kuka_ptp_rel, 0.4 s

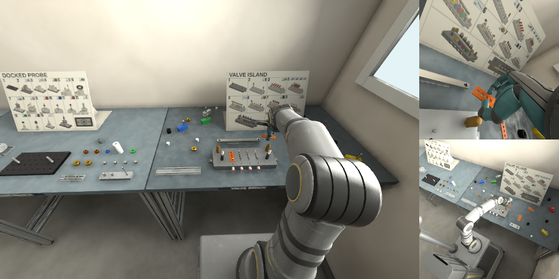R joints 8 7 -5 104 -19 34 31, 517 -127 81, 0 0 -100, 85 -52 0, 8, tips 14 24 91, 15 52 91, 5 38 54. Torso joints 425. Base. Camera 22 156 551, 72 -2 -69, -3 -100 0

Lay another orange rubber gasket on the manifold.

PTP_REL {A1 -12.77, A2 0.31, A3 5.33, A4 3.03, A5 -16.55, A6 21.67, A7 49.37}
GRIP(0.0)
